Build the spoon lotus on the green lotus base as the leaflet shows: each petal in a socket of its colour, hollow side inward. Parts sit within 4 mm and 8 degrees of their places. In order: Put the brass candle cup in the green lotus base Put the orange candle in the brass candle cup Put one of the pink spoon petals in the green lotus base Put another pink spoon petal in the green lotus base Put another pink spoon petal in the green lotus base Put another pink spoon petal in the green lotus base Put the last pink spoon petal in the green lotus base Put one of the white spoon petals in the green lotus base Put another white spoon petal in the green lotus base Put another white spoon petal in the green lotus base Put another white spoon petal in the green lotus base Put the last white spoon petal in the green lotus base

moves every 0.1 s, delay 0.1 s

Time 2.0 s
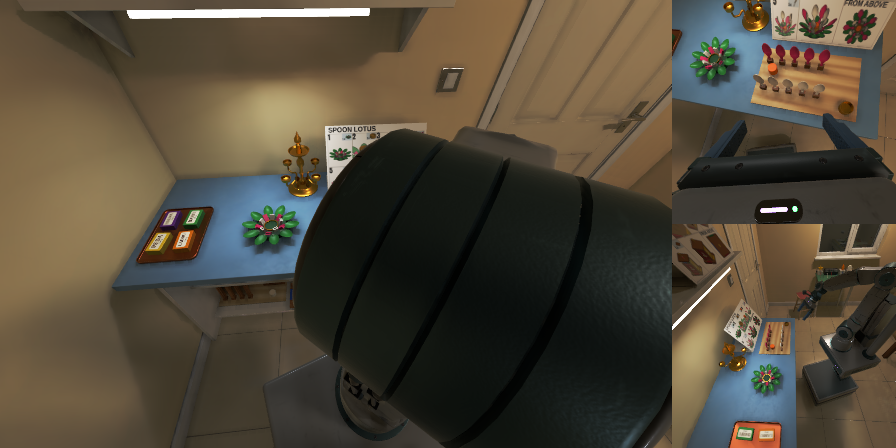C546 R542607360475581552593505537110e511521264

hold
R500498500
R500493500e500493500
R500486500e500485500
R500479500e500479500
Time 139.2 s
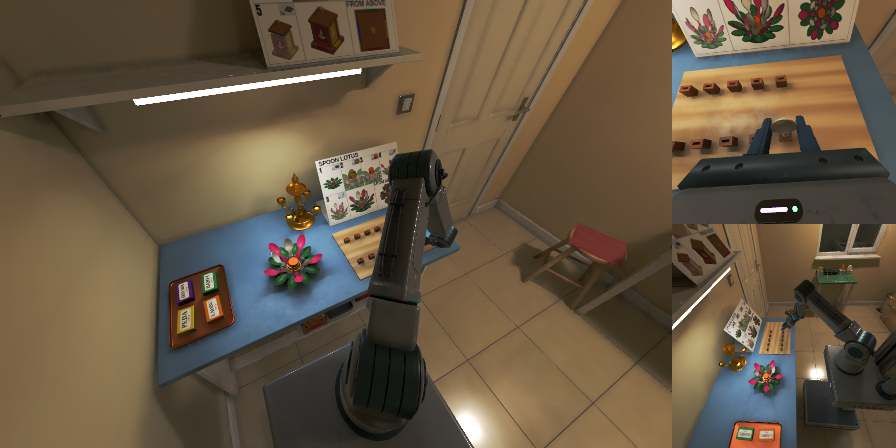C546 R570691420470571564591500542034e543576361

hold
R499499500
R499492500
R497483499
R489477498500501500500
R478476497499503500500
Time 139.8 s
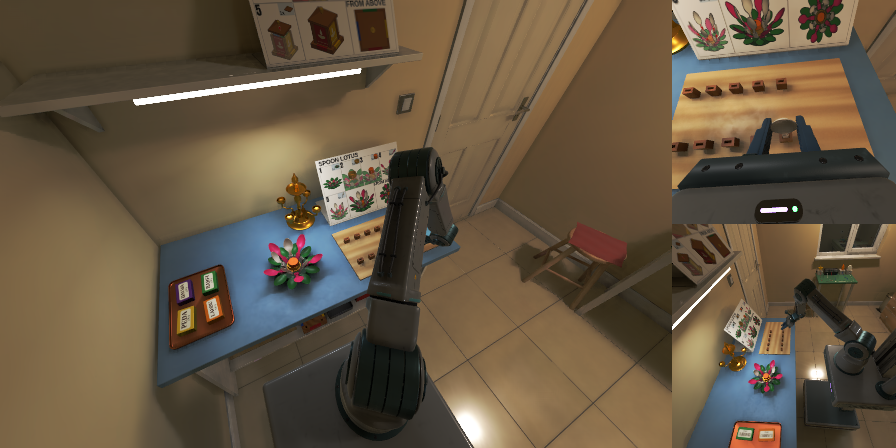C546 R570688419470571564591500542034e542574360

R465482496498509499500
R455489494497514499500
R453495493496517499500
R458498492495519499500
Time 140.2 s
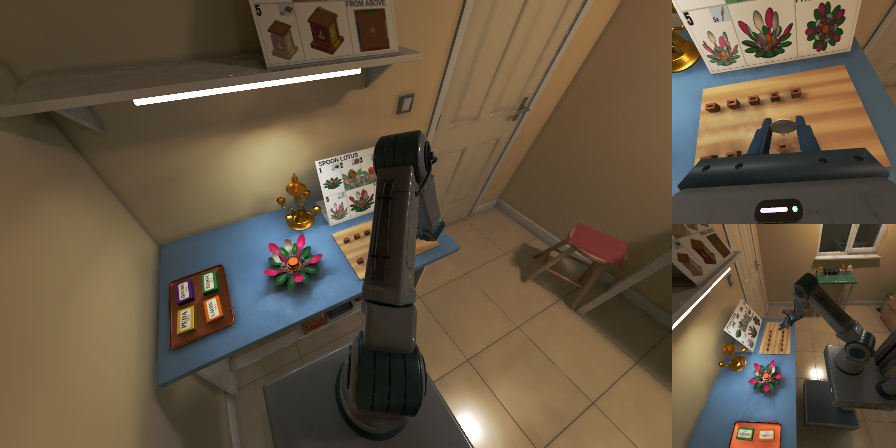C546 R557680418478573565595500531034e530562356

R460498491495520499500
R459497491495520499500
R458497491495520499500
R459498492496520500500
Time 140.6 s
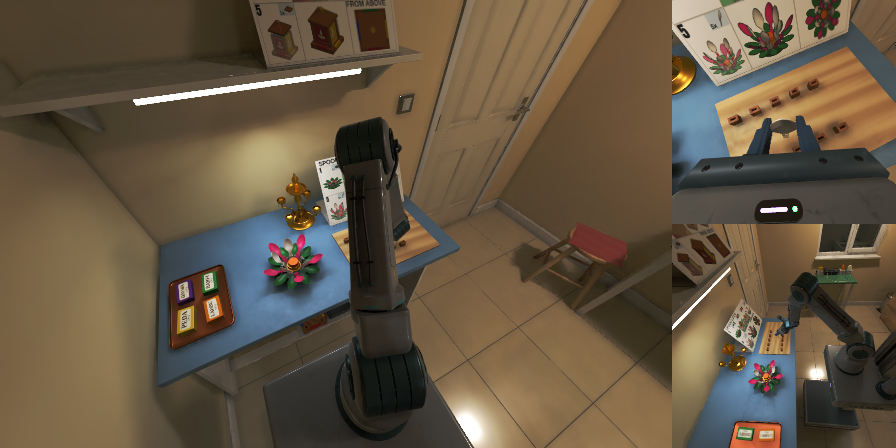C546 R540679415497577564600500504034e511555351

R460499492496520500500
R461500492496520501500
R461500492495520501500
R460500491495520501500
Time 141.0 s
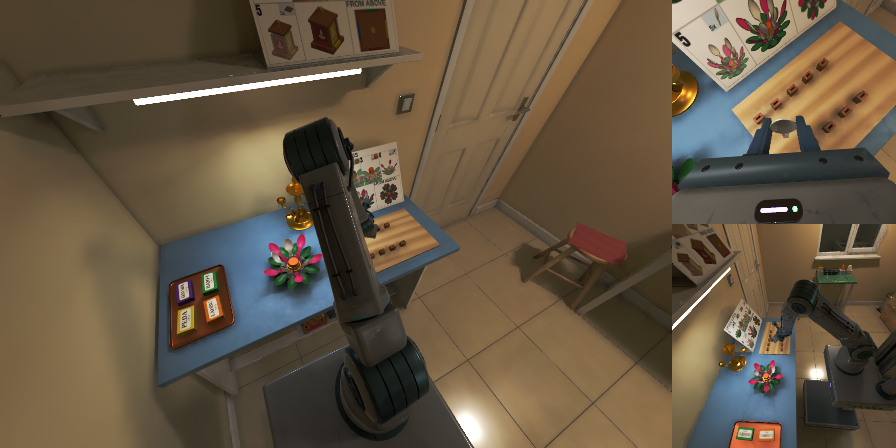C546 R523678411514581557597500476034e490554343

R458499491496520501500
R457499492496520502500
R458499492496519502500
R458499491496519502500
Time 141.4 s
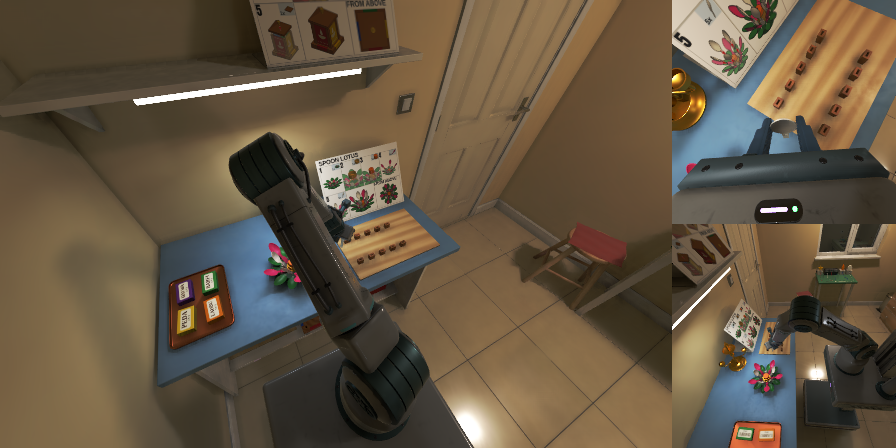C546 R506678407527585546586500449034e471556334

R455500490497519503500
R453500490497519503500e468517479
R453503489498514502500e470518480
R455506489498509501500e475516482
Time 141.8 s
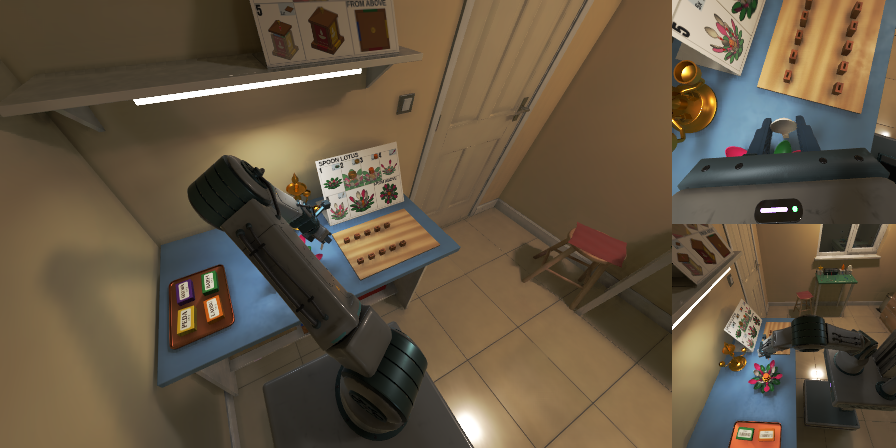C546 R488678403534588533569500428034e457562325

R467508491
R480510494
R491509496
R496506498
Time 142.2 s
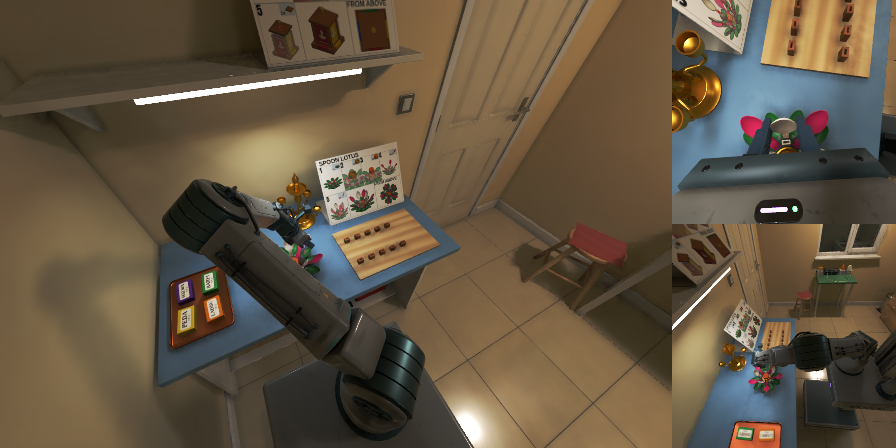C546 R474681399536589529563500422034e450568319

R499503499
R500502499
hold
hold
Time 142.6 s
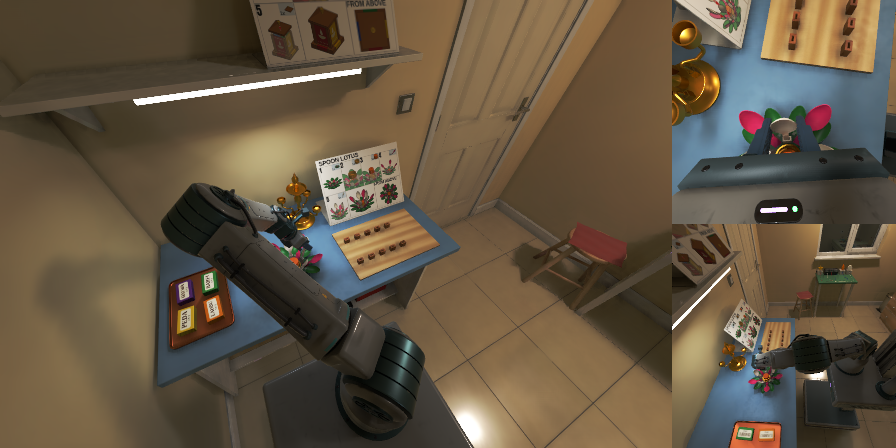C546 R472683399536589529563500422034e449569319

R500500500
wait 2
R500502499
R499503499500501500500
R499505498
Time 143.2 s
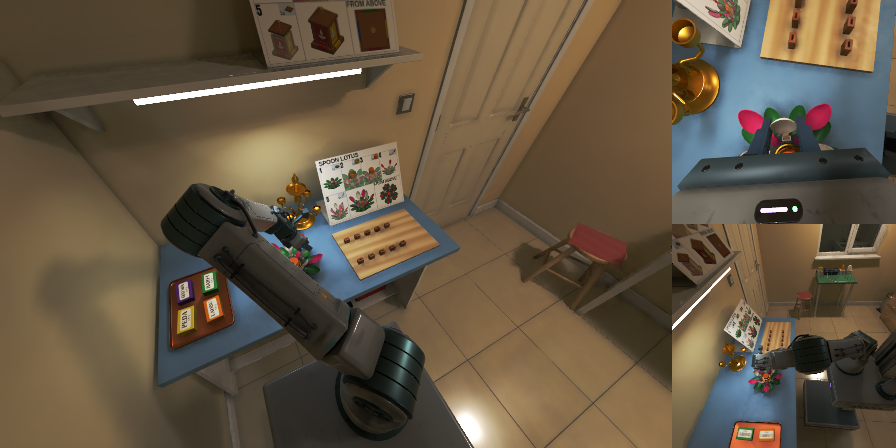C546 R472684398536589529563500422034e448569319

R499505498
R500506498
R499505499
R499505499
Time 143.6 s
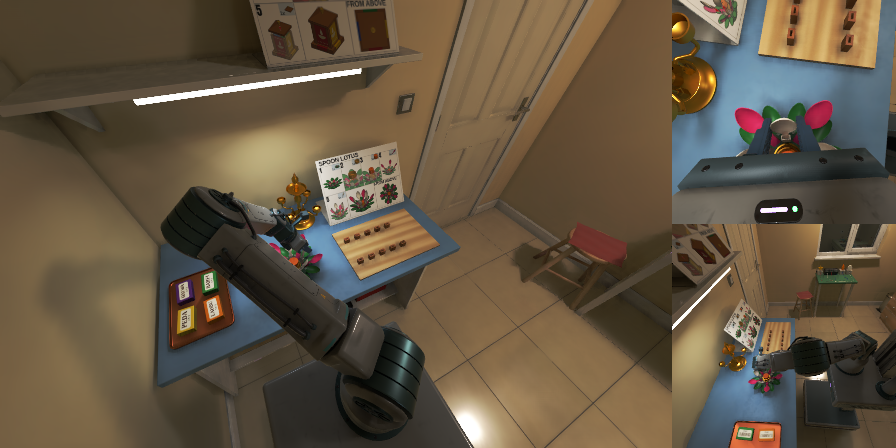C546 R472686398536589529562500422034e448571319

R499505499
R498505499
R498505498
R499505499
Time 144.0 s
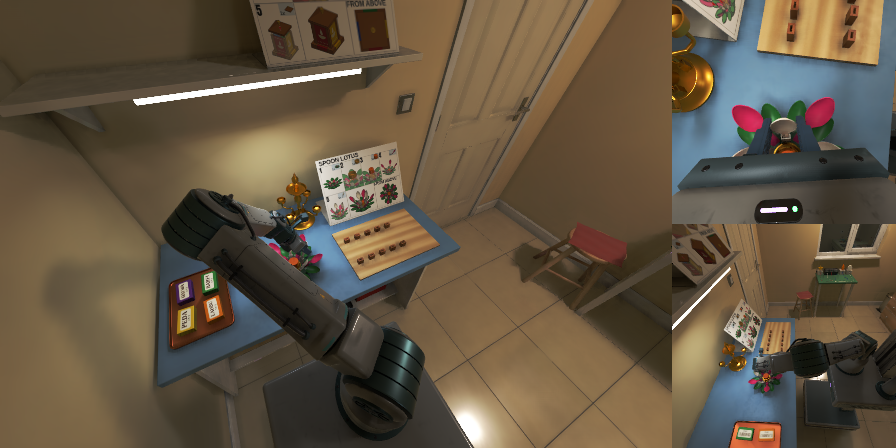C546 R471688397536589529562500422034e447572320

R500504499
R500502500
hold
hold
R500500500
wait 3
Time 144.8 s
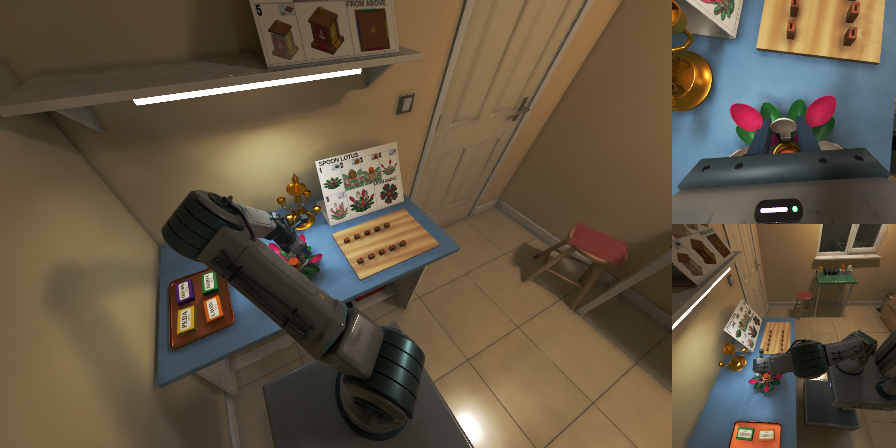C546 R471689397536589529563500422034e447573320

R500500500500500500514
R500500500500500500511
hold
hold
R500497500
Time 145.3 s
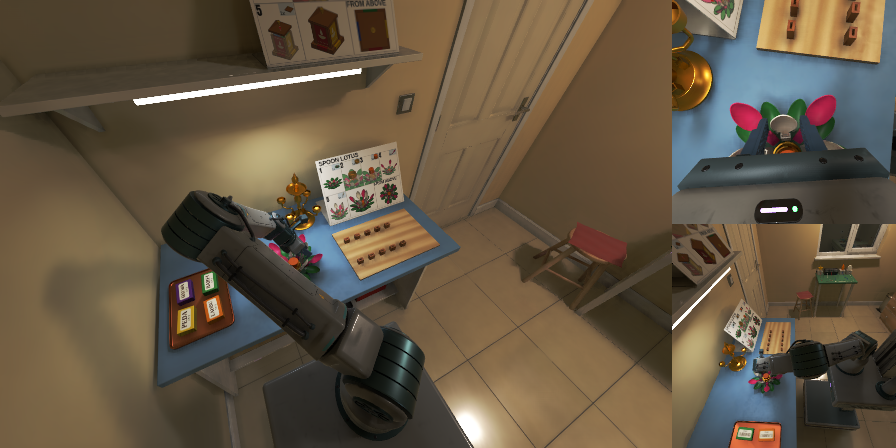C546 R471689397536589529563500422045e446573320

R499491500
R498481499500499500500
R498470497501497500500
R496464494501493499506
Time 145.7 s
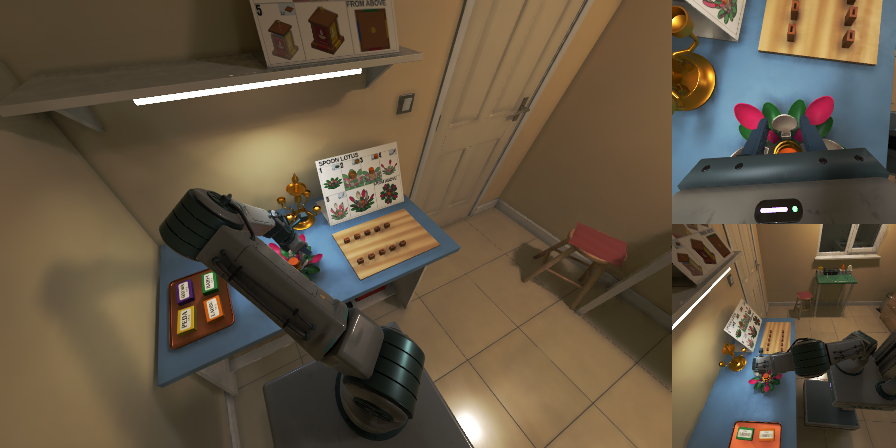C546 R471685397536589529563500422045e447570318

R493465490502487498500
R489470485503483497514
R486475480503481497500
R483480477503481497513
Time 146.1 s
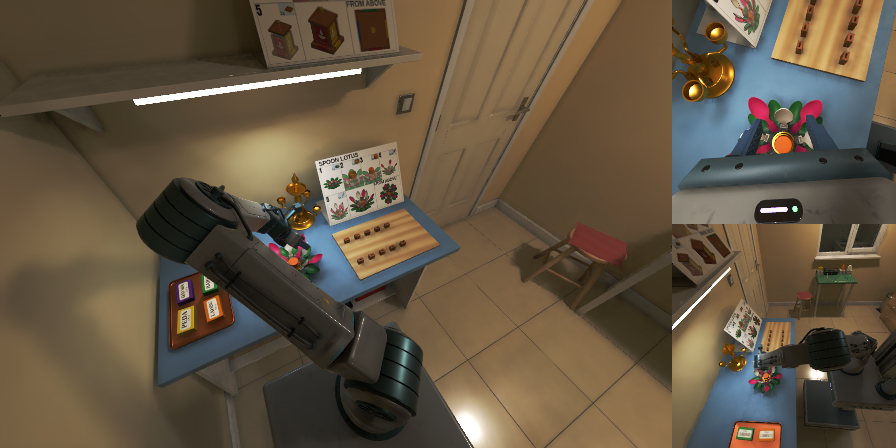C546 R468671393532587537575500434063e450559308

R482483476504481497500
R482485475504482498504
R483486474504482499500
R485489477503485499500
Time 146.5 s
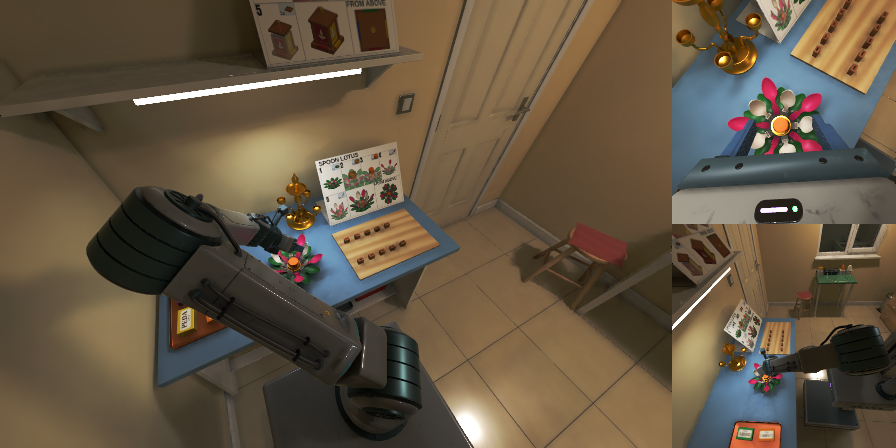C546 R461663383524584549590500456080e452551293

R489492482502490499500
R492495487501495499500
R495497492
R498499495
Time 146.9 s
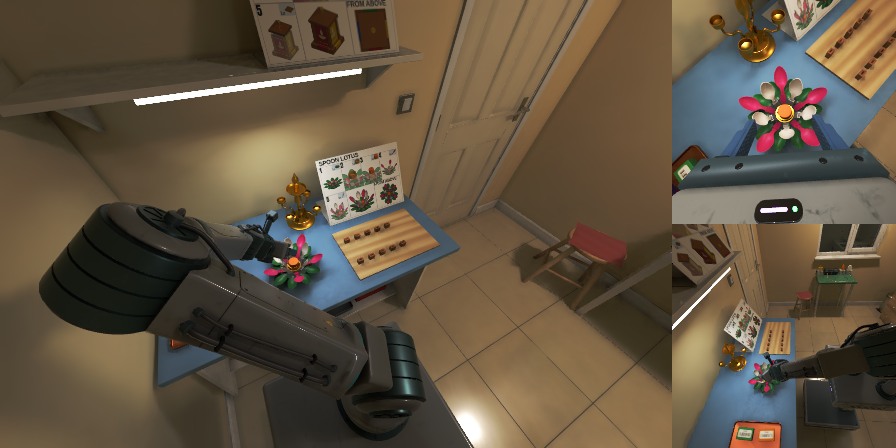C546 R455660375516582555596500471080e454548283

R499500497
hold
hold
hold
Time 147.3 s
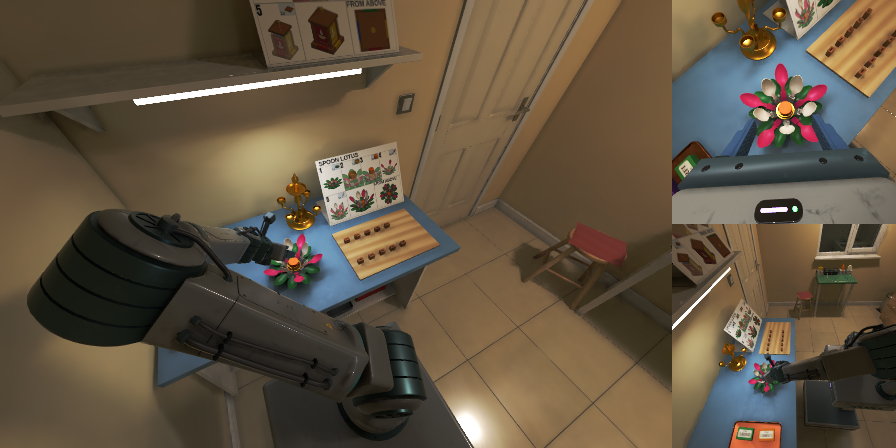C546 R455660374516582555596500471080e454548281

hold
hold
hold
hold
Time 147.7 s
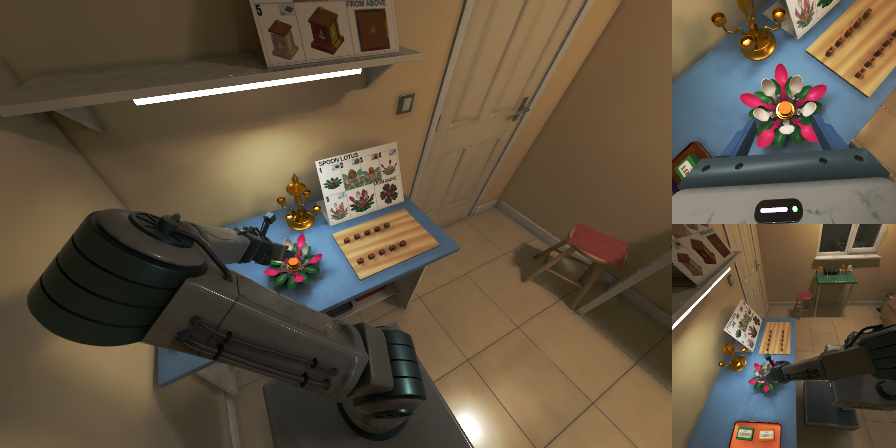C546 R455660374516582555596500471080e454548281

hold
hold
hold
hold
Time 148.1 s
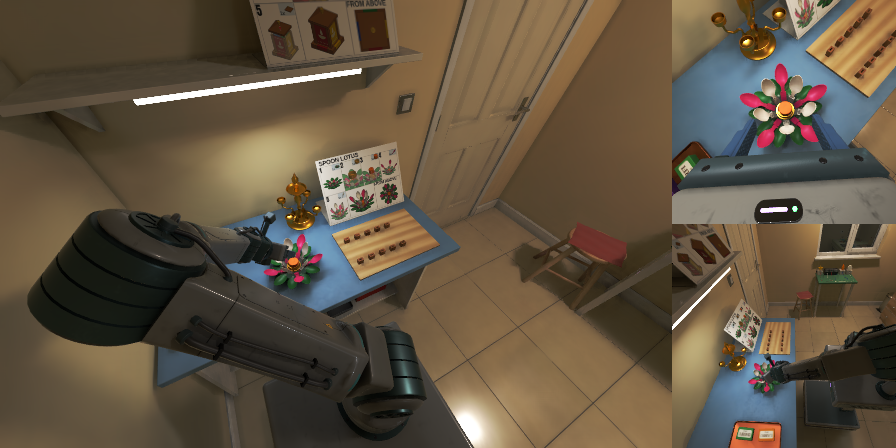C546 R455660374516582555596500471080e454548281

done
